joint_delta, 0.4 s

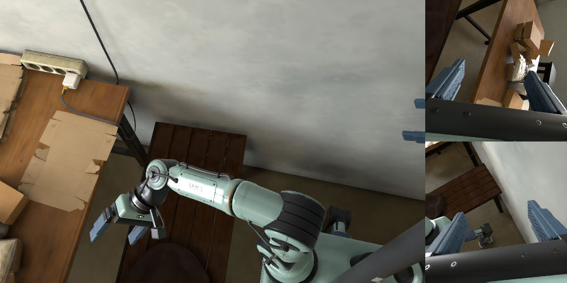R joints -14 -15 -4 107 29 64 102, 274 -87 264, 19 76 -63, 95 -29 -6, 94. L joints 59 -24 -16 119 -64 55 -15, -155 584 205, -64 48 -59, -15 68 72, 94. Torso joints 155. Camera -197 318 1103, 34 9 -93, 21 -98 -2

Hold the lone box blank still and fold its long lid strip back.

R500500500499500501501500 L500522609519242360160500
